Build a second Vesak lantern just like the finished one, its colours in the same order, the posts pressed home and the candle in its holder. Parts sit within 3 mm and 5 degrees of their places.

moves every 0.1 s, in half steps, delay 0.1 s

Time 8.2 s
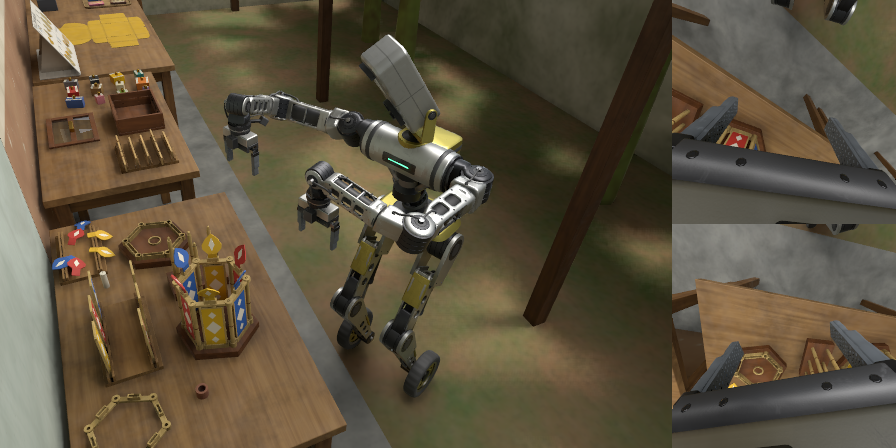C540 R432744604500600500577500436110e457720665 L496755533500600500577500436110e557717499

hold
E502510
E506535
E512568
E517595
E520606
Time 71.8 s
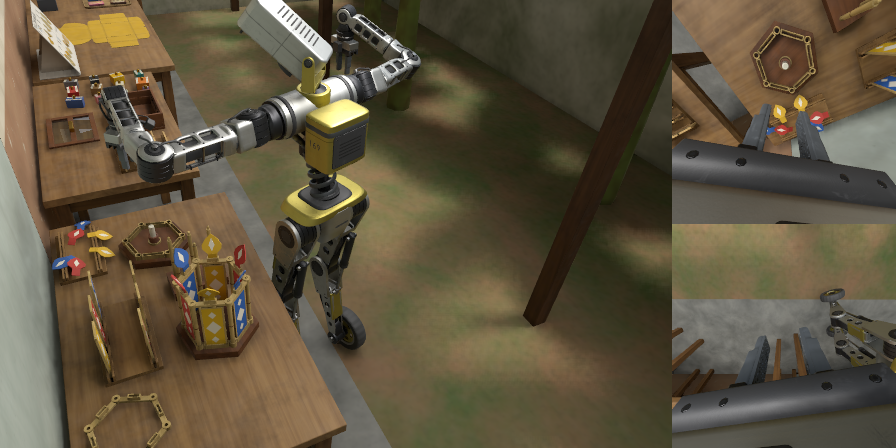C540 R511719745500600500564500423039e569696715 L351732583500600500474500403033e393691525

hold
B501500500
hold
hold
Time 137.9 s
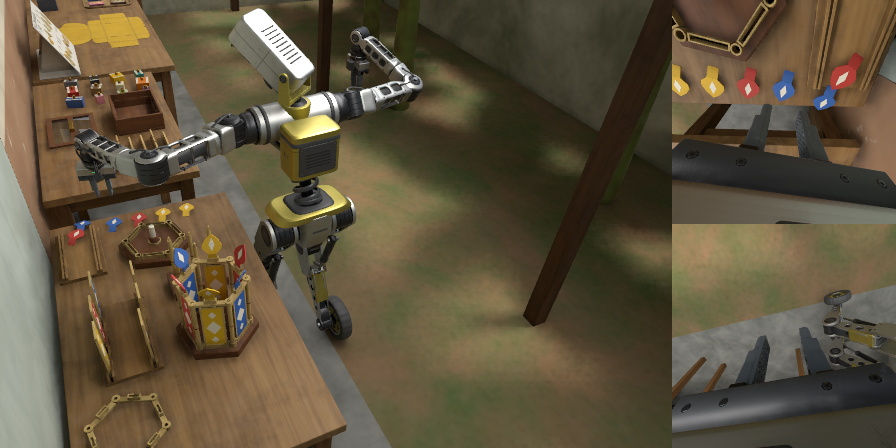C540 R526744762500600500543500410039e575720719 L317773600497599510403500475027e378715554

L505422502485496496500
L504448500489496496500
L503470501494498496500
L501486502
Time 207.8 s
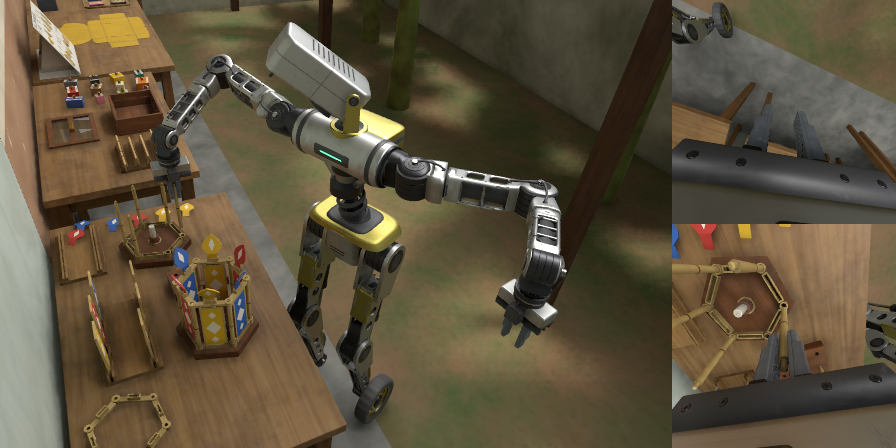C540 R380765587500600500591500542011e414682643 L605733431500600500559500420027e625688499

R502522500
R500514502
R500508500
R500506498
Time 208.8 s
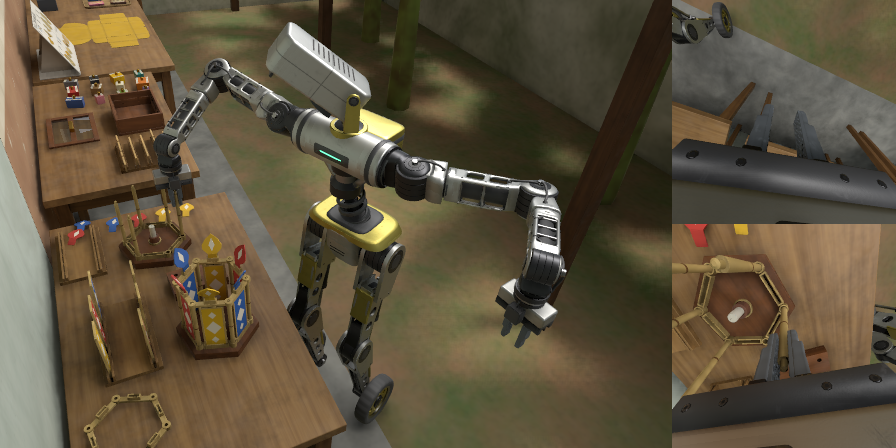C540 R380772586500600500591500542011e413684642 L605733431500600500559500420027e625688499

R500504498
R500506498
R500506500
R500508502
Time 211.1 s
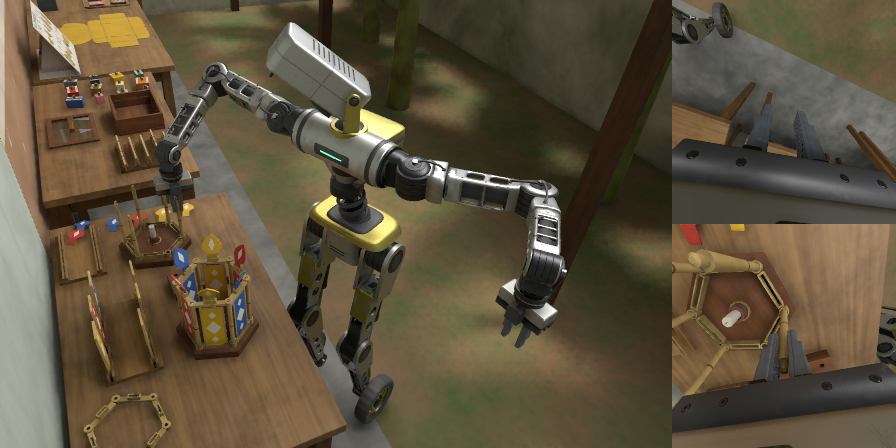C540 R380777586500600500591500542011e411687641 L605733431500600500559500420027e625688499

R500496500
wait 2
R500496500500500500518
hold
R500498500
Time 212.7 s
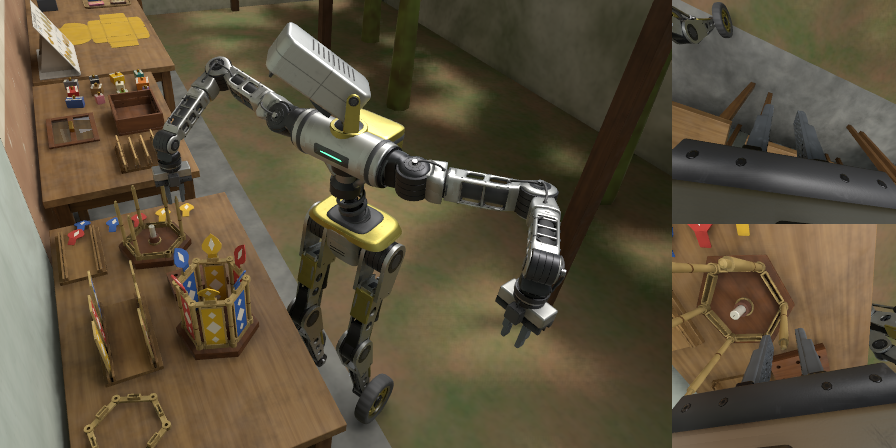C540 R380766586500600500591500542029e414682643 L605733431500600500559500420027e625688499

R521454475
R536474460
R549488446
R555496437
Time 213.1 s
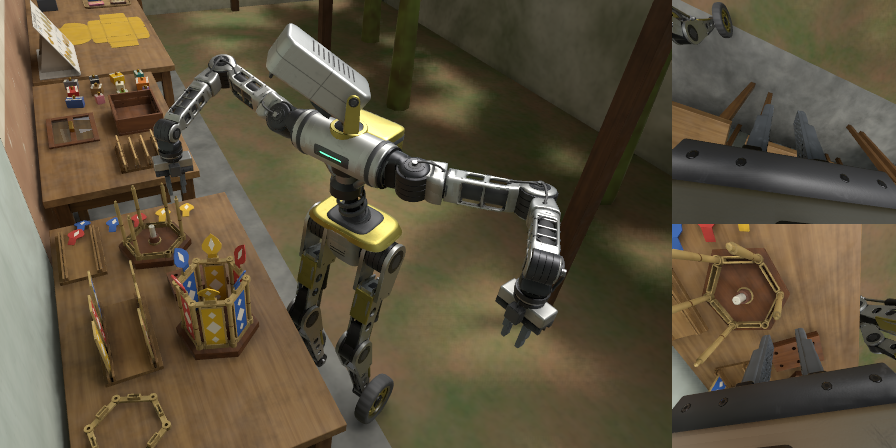C540 R385756581500600500591500542029e415682644 L605732431500600500559500420027e625689499

R557500435
R557502435
R557502433
R559500433e467564446
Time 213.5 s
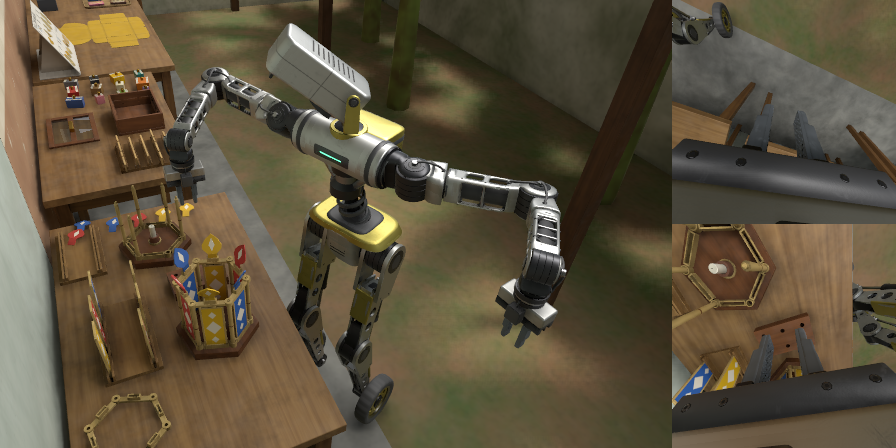C540 R397756568500600500591500542029e409691638 L605733431500600500559500420027e625689499

R561500433
R559500435
R557504437
R551510446
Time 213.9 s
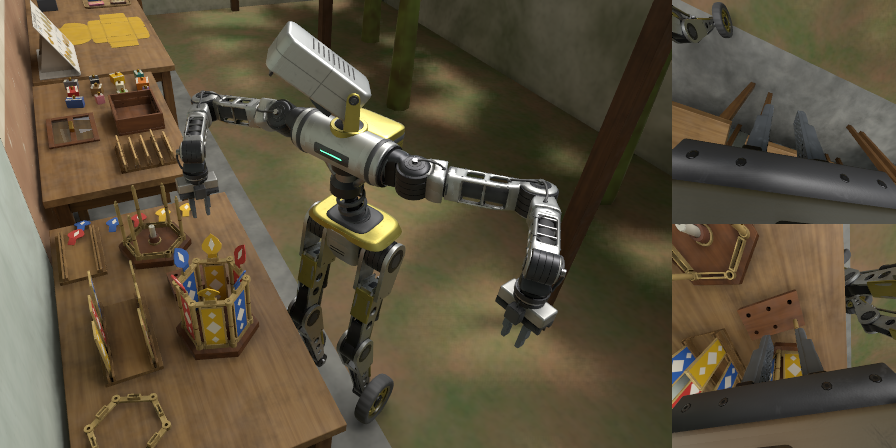C540 R409756554500600500591500542029e402706625 L605733431500600500559500420027e625687499

R540520458
R525528473e496524468
R513532487
R504526494
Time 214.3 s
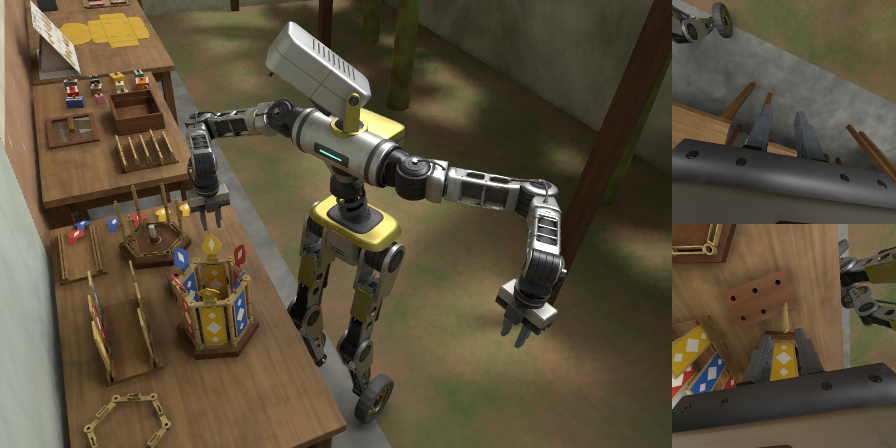C540 R418760544500600500591500542029e400715613 L605733431500600500559500420027e625688499

R502518498
hold
hold
R498500500
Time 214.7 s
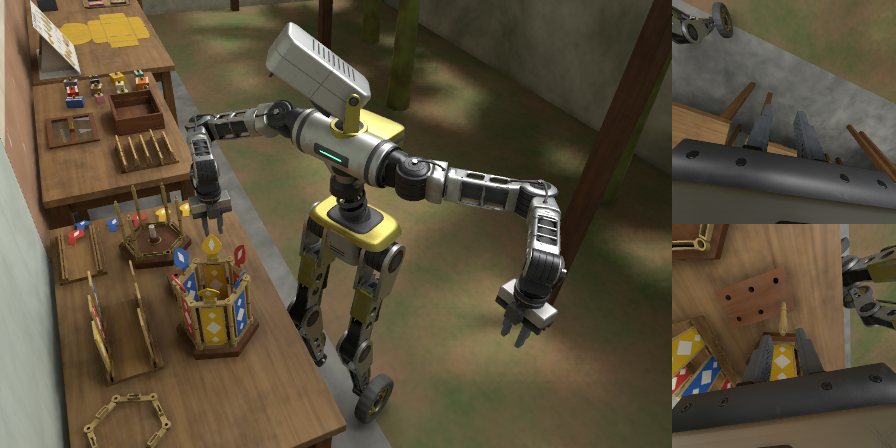C540 R419764544500600500591500542029e400717613 L605733431500600500559500420027e625688499

hold
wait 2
R500504498
R500510498
R500520498
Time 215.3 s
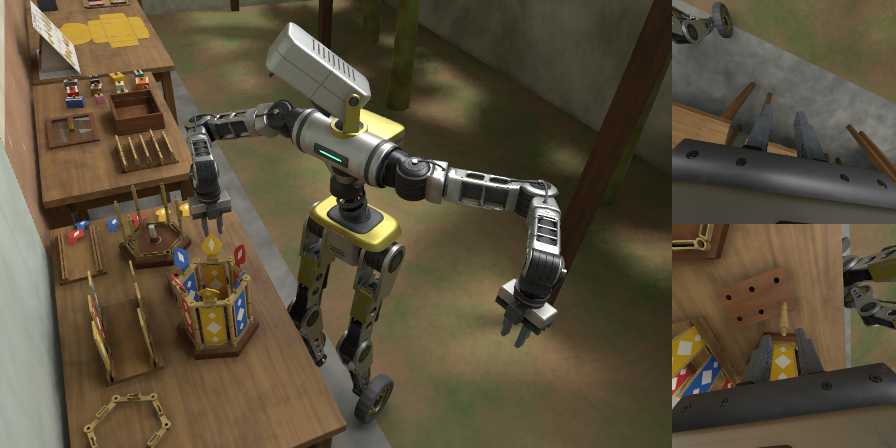C540 R418764543500600500591500542029e400717613 L605733431500600500559500420027e625688499

R500528500
R500534500
R500538500
R500540500
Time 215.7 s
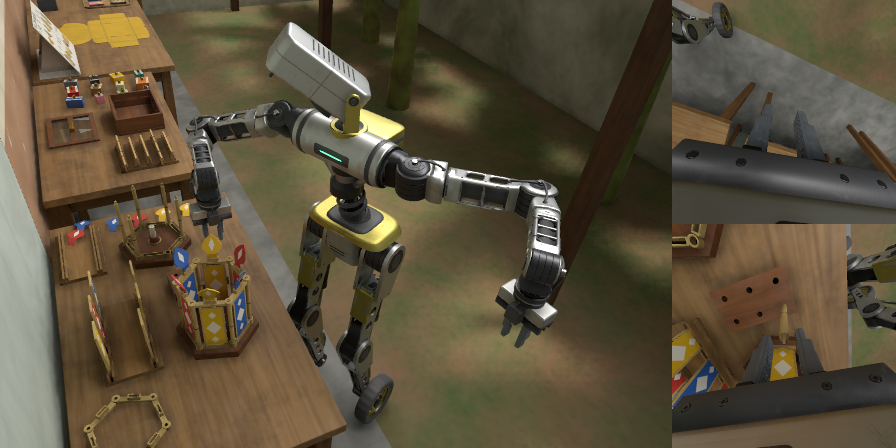C540 R418770543500600500591500542029e401719613 L605733431500600500559500420027e625688499

R500538500
R500534500
R500528500
R500520500
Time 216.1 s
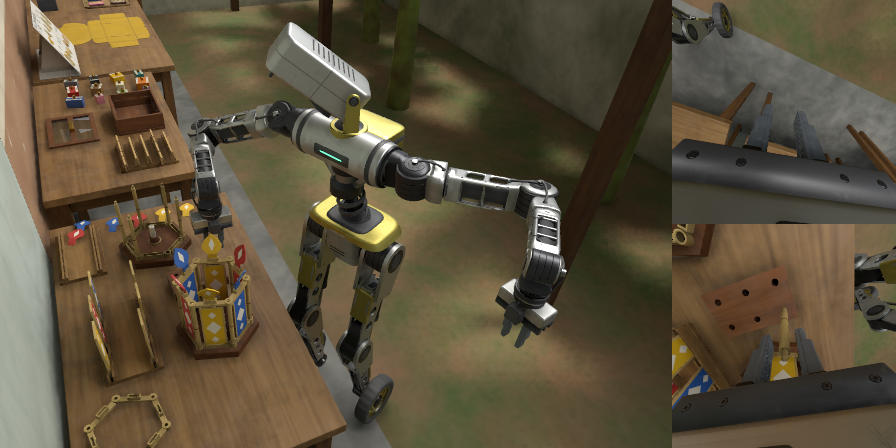C540 R418778543500600500591500542029e402721613 L605733431500600500559500420027e625688499

R500512500
R500506500
hold
hold
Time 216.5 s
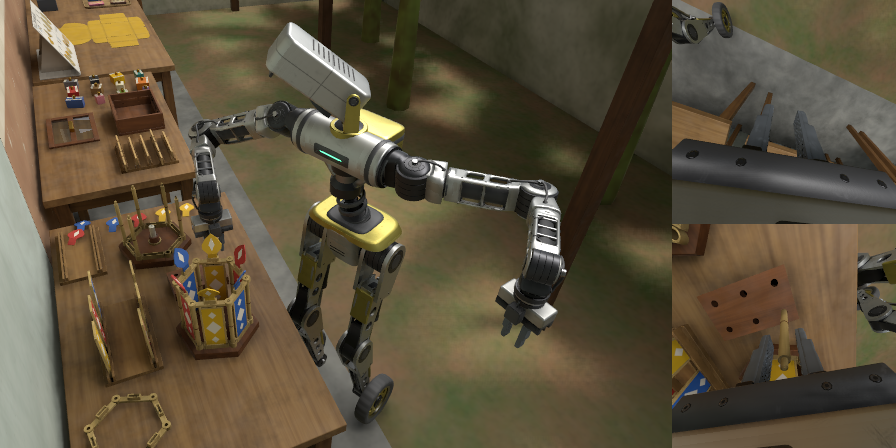C540 R418781543500600500591500542029e403722614 L605733431500600500559500420027e625688499

hold
R500500500500500500471
hold
hold
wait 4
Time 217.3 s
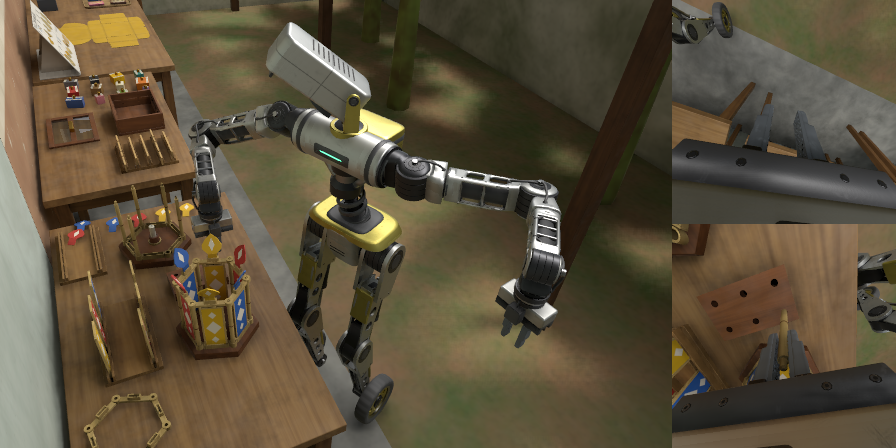C540 R418781543500600500591500542011e403722613 L605733431500600500559500420027e625688499

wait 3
R500494500
R500490500
R500480500
R500472500
R500460500
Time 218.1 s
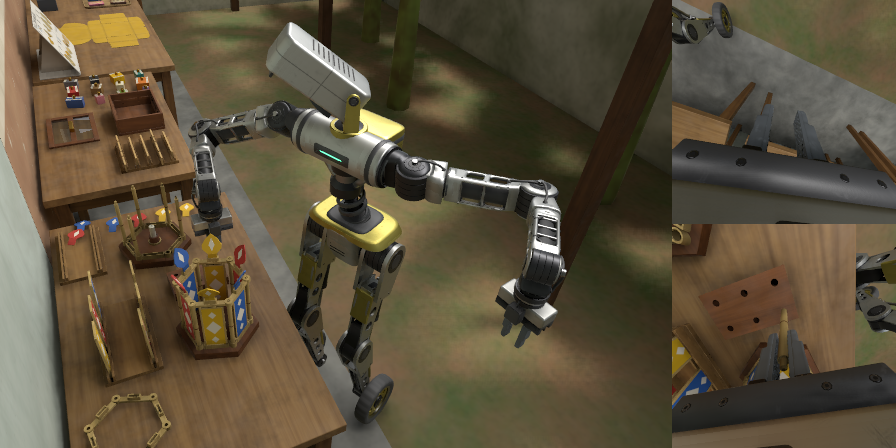C540 R418778543500600500591500542011e402722613 L605733431500600500559500420027e625688499

R500452500
R498438500
R496430502
R488432505
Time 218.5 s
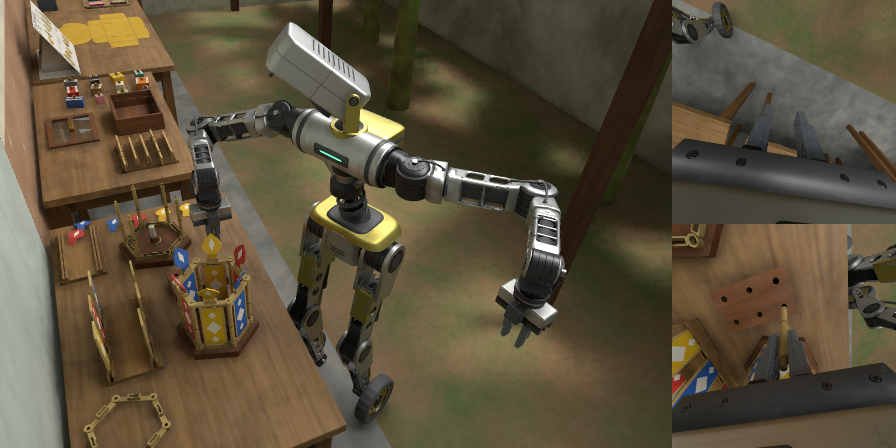C540 R418768543500600500591500542011e401718613 L605733431500600500559500420027e625688499

R475440513
R455458522
R439476529
R428492535
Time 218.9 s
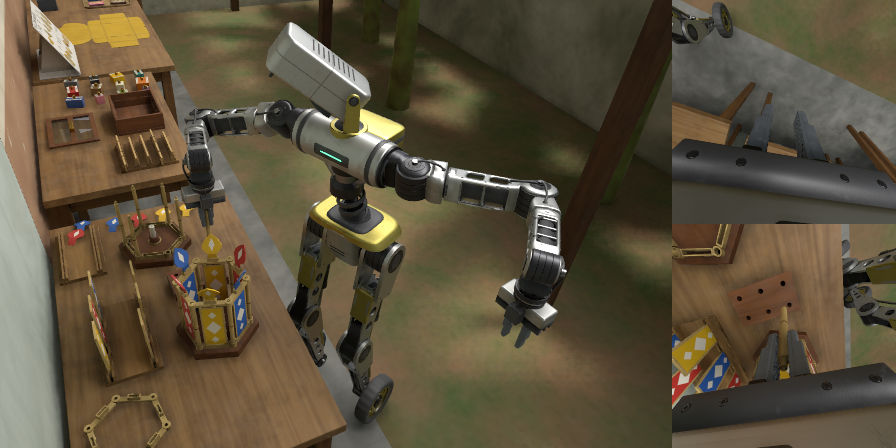C540 R413755546500600500591500542011e400712616 L605733431500600500559500420027e625688499

R422498536
R418498536
R418498538
R418500540
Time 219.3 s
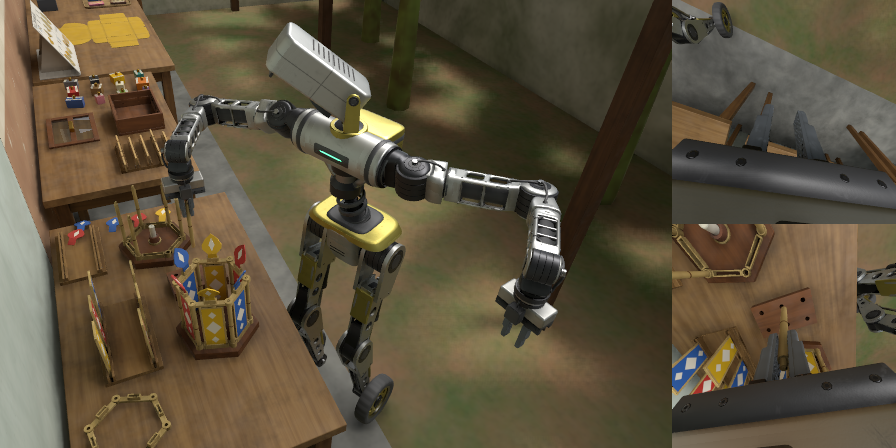C540 R397754553500600500591500542011e402705625 L605733431500600500559500420027e625688499

R418500538
R426506534
R439514529
R457528520
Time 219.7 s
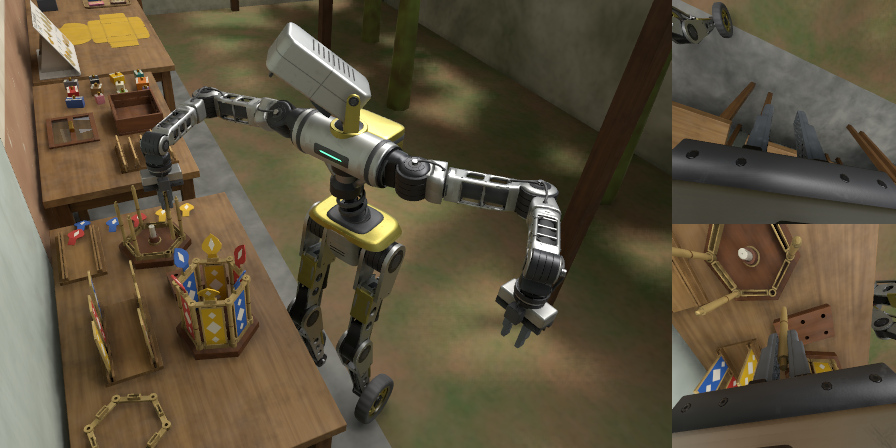C540 R380755561501600500591500542011e404701629 L605733431500600500559500420027e625688499

R475542513
R490550506
R496550502
R500544500
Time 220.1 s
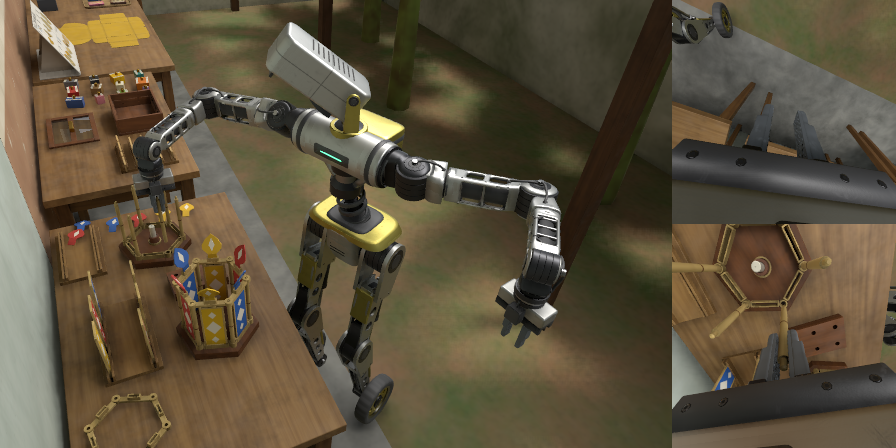C540 R373763564500600500591500542011e404702630 L605733431500600500559500420027e625688499

R500534500
R500524500
R500516500
R500510500
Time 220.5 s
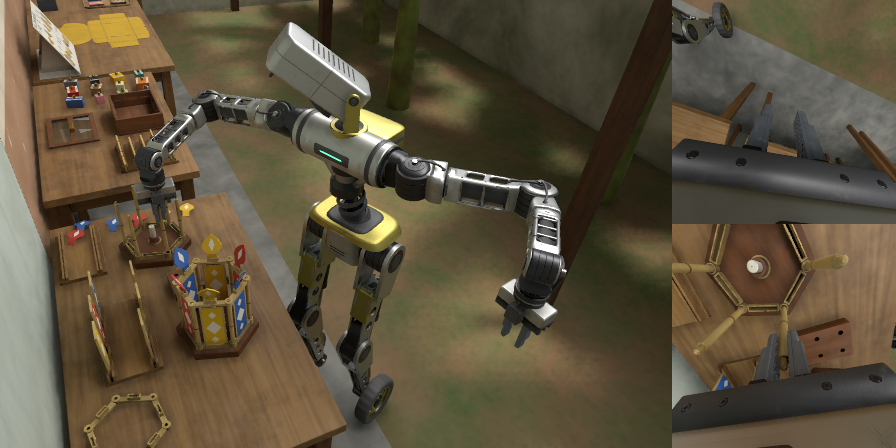C540 R373770564500600500591500542011e404704629 L605733431500600500559500420027e625688499

hold
R500502500
hold
hold
hold
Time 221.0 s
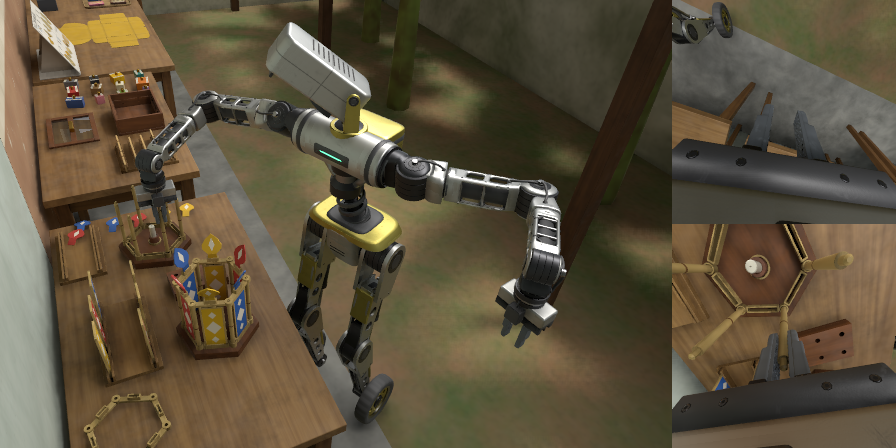C540 R373772564500600500591500542011e404705629 L605733431500600500559500420027e625688499

R500500498
hold
R500502498
R500506498
R502510500
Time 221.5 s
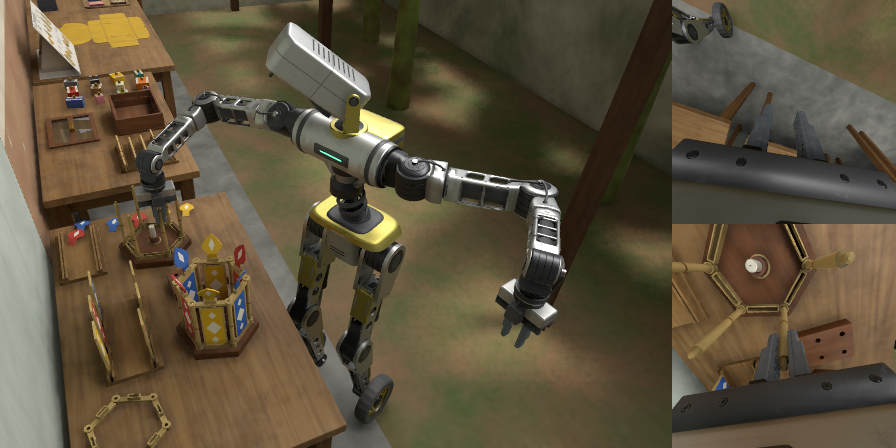C540 R373772564500600500591500542011e404705629 L605733431500600500559500420027e625688499

R502512500
R500512500
R500512500
R500512500
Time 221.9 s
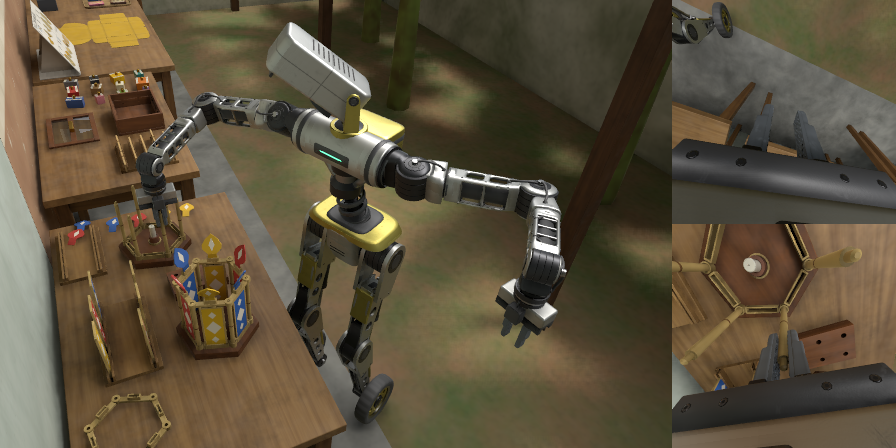C540 R373774564500600500591500542011e404706628 L605733431500600500559500420027e625688499

R500512500
R500510500
R500510500
R500512500
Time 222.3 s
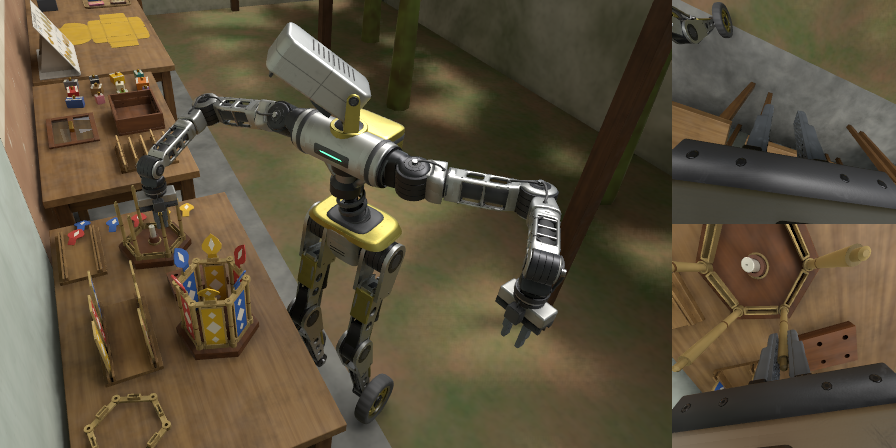C540 R373776564500600500591500542011e404707628 L605733431500600500559500420027e625688499

R500514500
R500516500
R500518500
hold
hold
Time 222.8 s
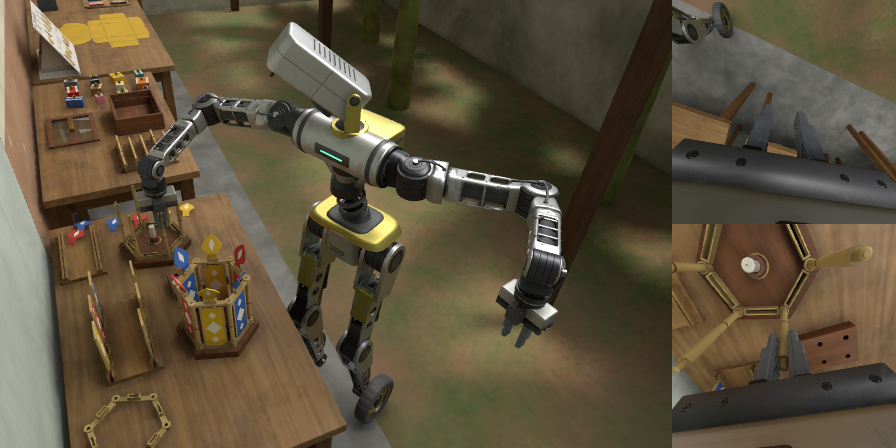C540 R373777564500600500591500542011e404707628 L606733431500600500559500420027e625688499

hold
R500514500
R500512500
R500508500
R500504500
R500502500
R500498500
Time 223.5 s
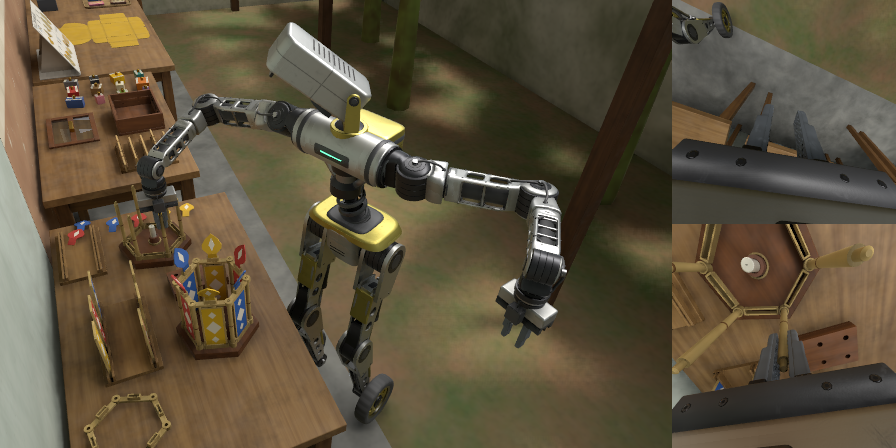C540 R373777564500600500591500542011e404707628 L605733431500600500559500420027e625688499

R500496500
R500494500
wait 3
R500496500500500500518
hold
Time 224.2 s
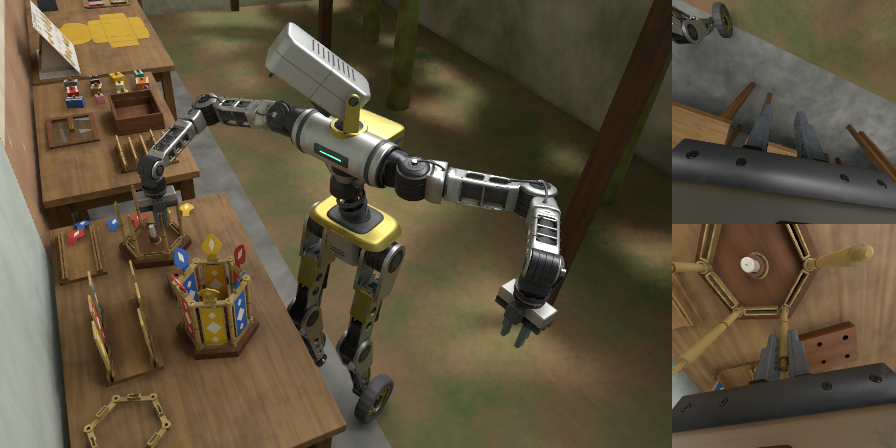C540 R373777564500600500591500542011e404707628 L605732431500600500559500420027e625688499

hold
hold
hold
hold
R500492500
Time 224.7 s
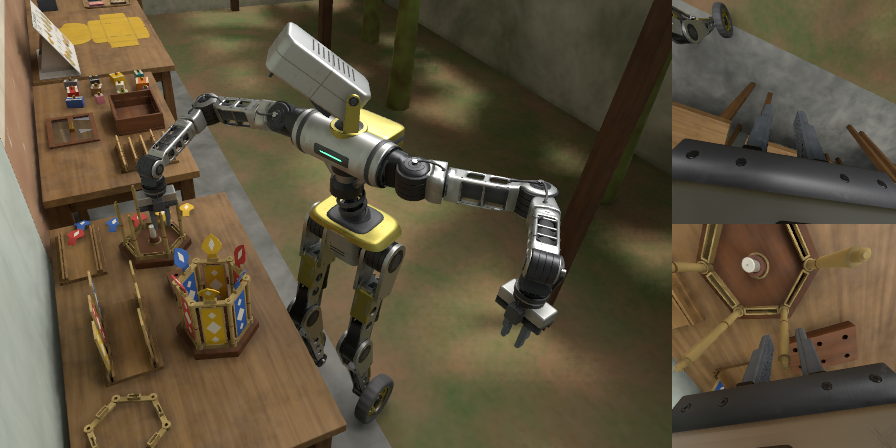C540 R373776564500600500591500542029e404707628 L605733431500600500559500420027e625688499

R500482500
R500464500
R500448500
R500434502500502500500
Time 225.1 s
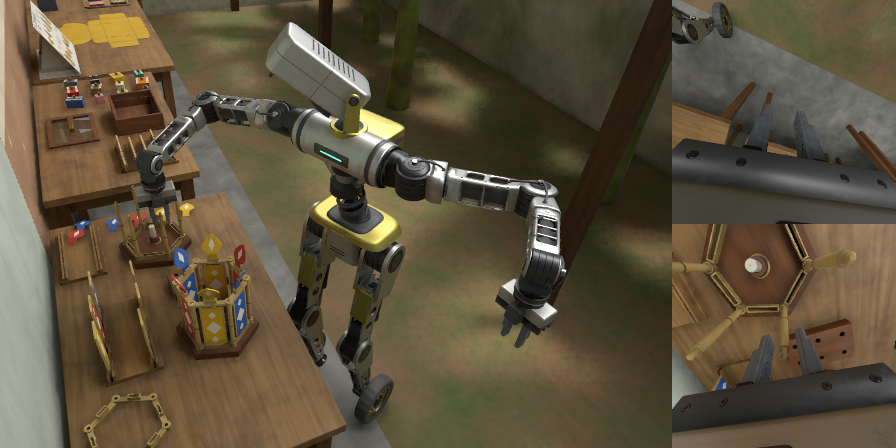C540 R373771564500600500591500542029e404705629 L605733431500600500559500420027e625688499

R500430508500506500505
R499434518500512500500
R497442528500518500507
R496450536500526500500
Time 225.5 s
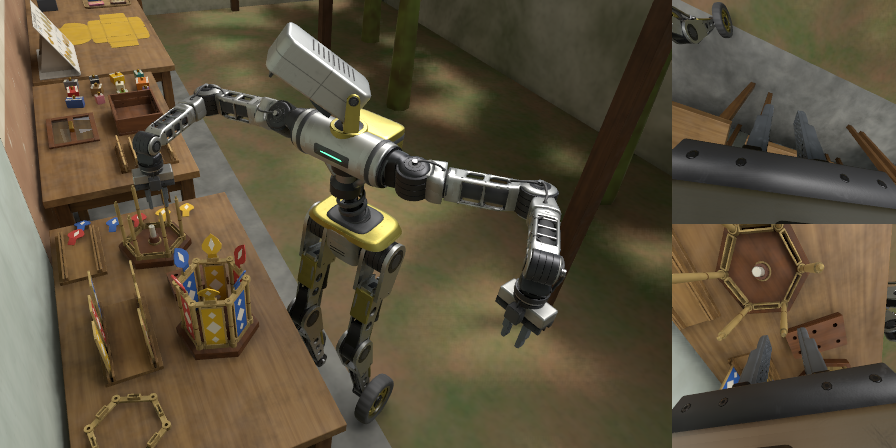C540 R373757567500600500593500536041e404700631 L605733431500600500559500420027e625688499

R494456542500532500507
R494458546500534498500
R494460546500534498507
R494458548500536500500
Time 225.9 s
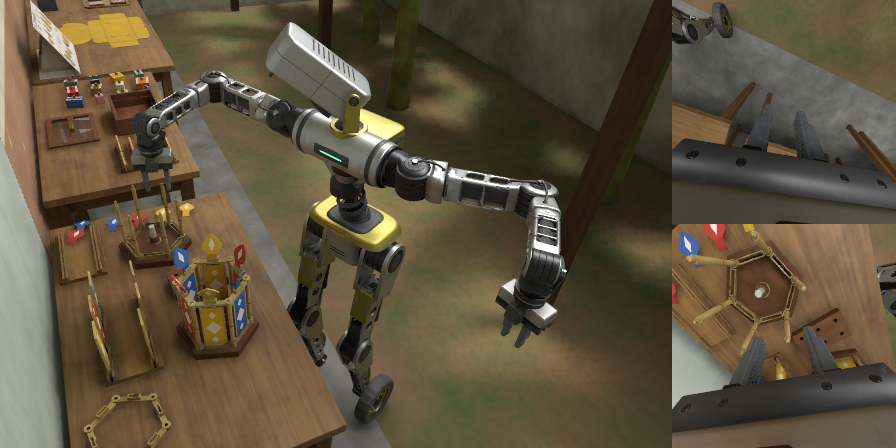C540 R372747576500600500599500514055e408692637 L605733431500600500559500420027e625688499

R496458548500536500508e525466527
R496458548502534500500
R496460548500534500507
R496460548500534500500
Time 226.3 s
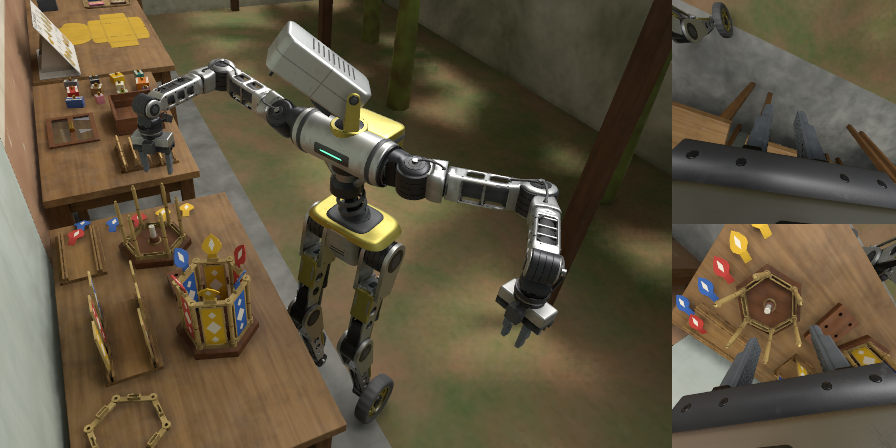C540 R371738586500600500599500488070e413684643 L605732431500600500559500420027e625687499

R494460546500534500507
R494462542500532498500
R496468536500526498500
R499478524502518500500
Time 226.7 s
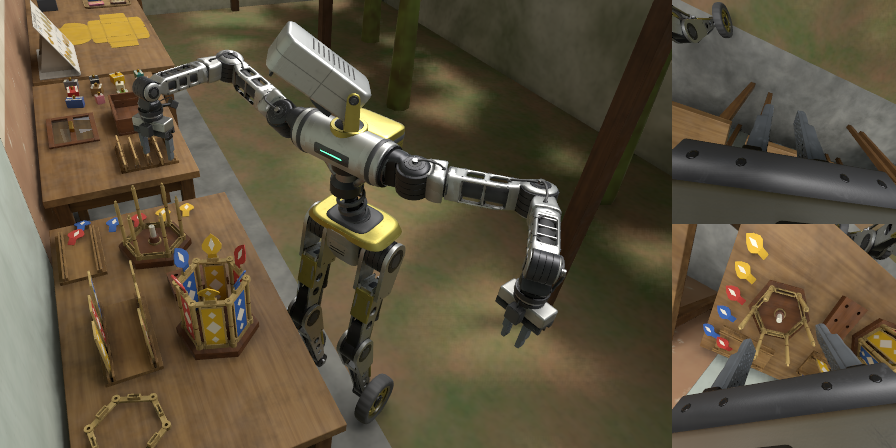C540 R370730595500600499593499464077e419678647 L605733431500600500559500420027e625687499

R499486514502512500500
R500494506
hold
hold
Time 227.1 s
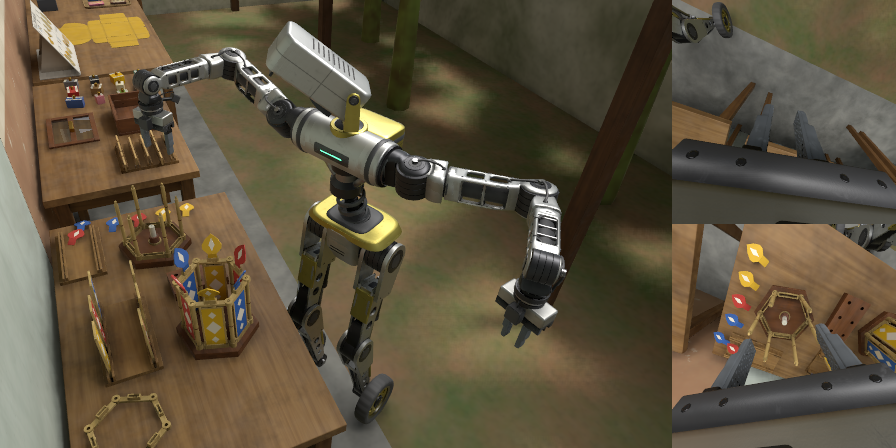C540 R370727598500600500591500458077e421677649 L605733431500600500559500420027e625687499

hold
B500500499
B500500494
B500500488
B500500482
B500500476
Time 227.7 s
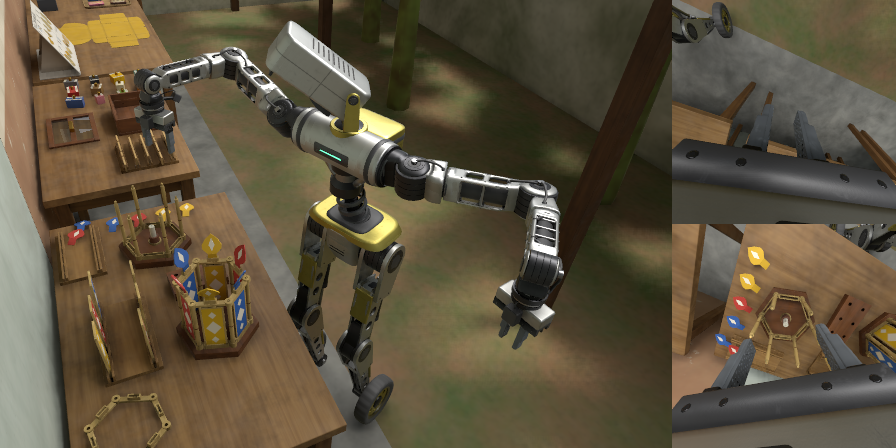C540 R370727601500600500590500456077e422677650 L603733429500600500558500419027e624687497

R500500502 L498500500 B500500470
B500500463
L498500498 B500500458
B500500452
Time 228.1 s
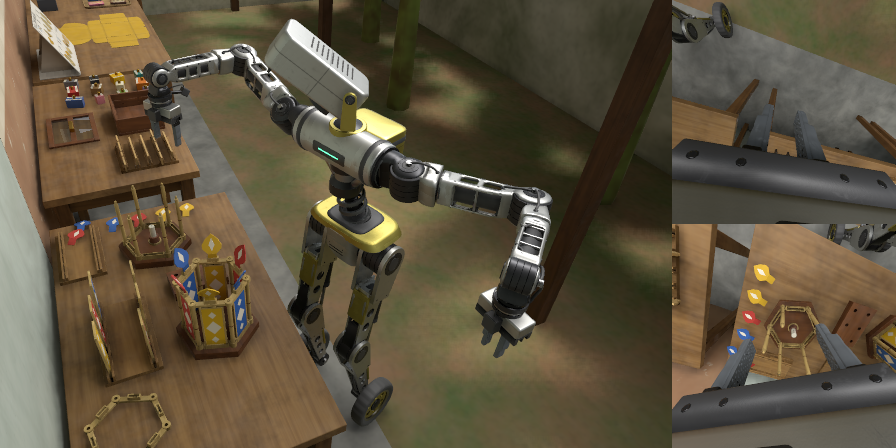C540 R374727613500600500586500449077e430677658 L590733423500600500551500414027e618687489

B500500447
R500500502 B500500442
B500500438
B500500434
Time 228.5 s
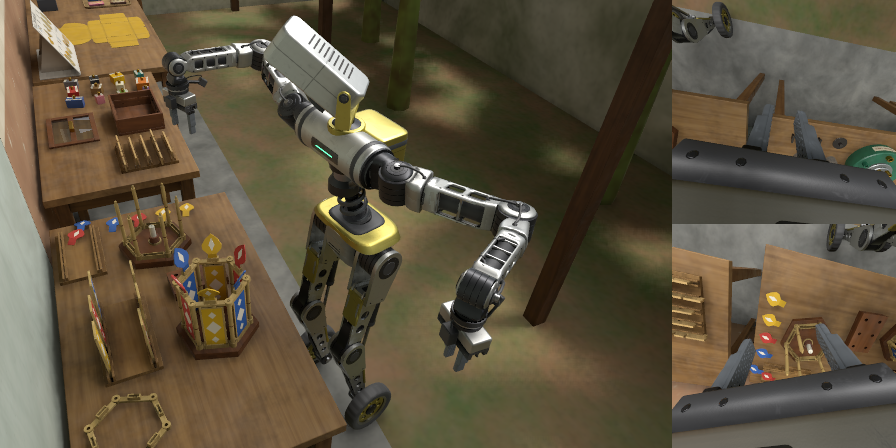C540 R382727636500600500577500436077e445677671 L567733413500600500537500407027e604687474

R500500500500502500500 L498500501 B500500430
B500500426
B500500422
B500500420
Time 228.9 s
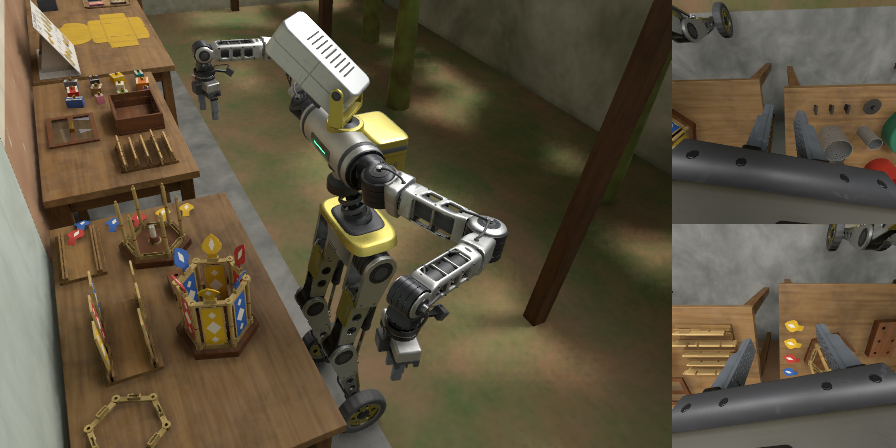C540 R399727662500600500562500421077e467676684 L534733407500600500517500402027e583687459

B500500418
B500500416
B500500414
R501500502 B500500413
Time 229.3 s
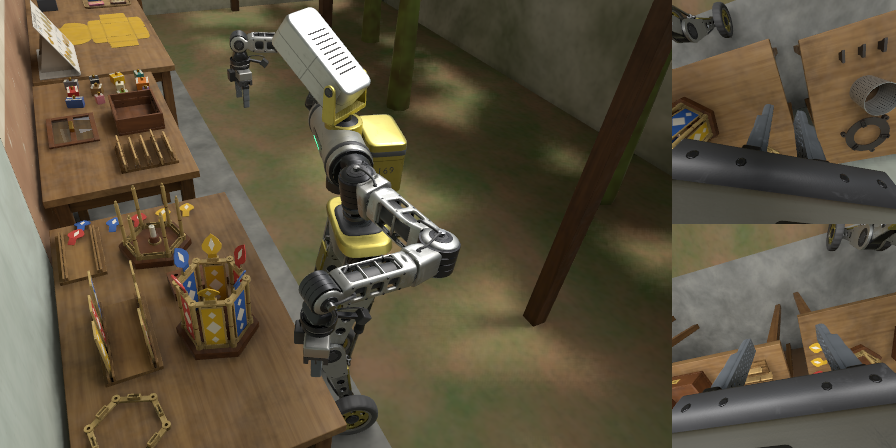C540 R425727689500600500541500409077e497676694 L495733408500600500493500400027e555687447

B500500412
B500500412
B500500413
B500500414
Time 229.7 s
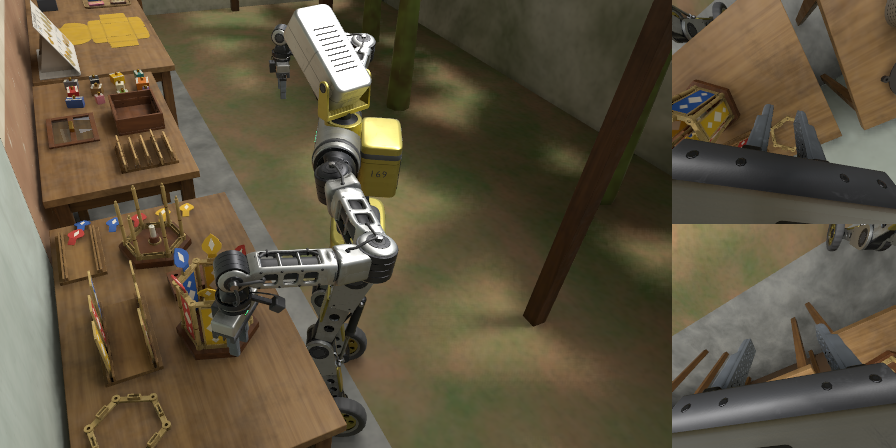C540 R460727709500600500516500401077e530676695 L454733420500600500468500405027e522687442

B500500415
B500500417
B500500419
B500500422
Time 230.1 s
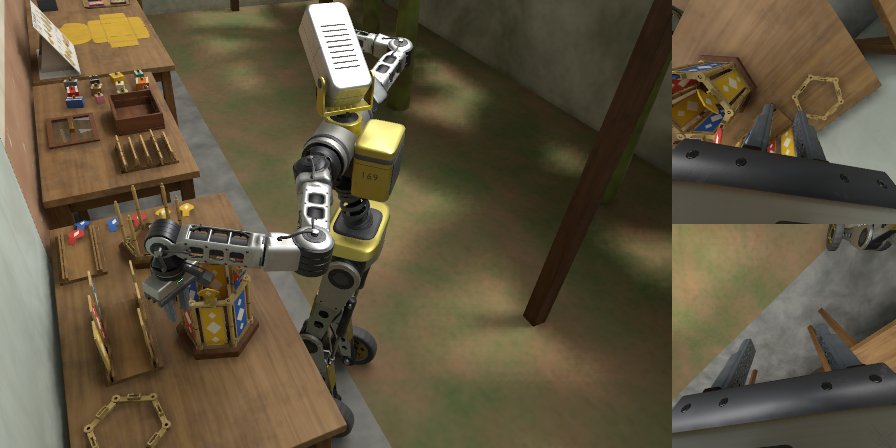C540 R497727720500600500491500400077e561676689 L419733442500600500445500417027e490687446

B500500425
B500500428
R498500500 B500500432
B500500436
